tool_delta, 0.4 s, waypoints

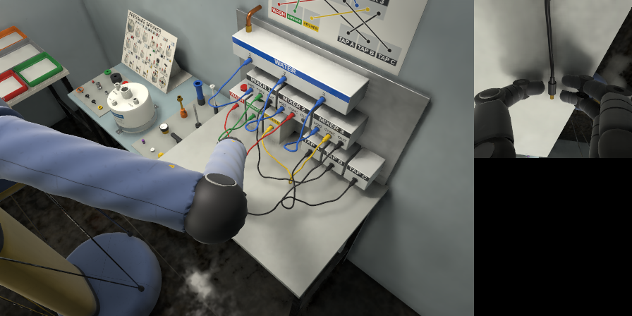R -120 1144 643, -10 99 6, -54 0 -84, 26, tips 0 -25 159, 15 23 160, -15 23 160. Base. Camera 1961, -5 80 60, 100 6 0

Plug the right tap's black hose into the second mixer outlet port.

R500496511500500501500t500500500i500500500m500500499
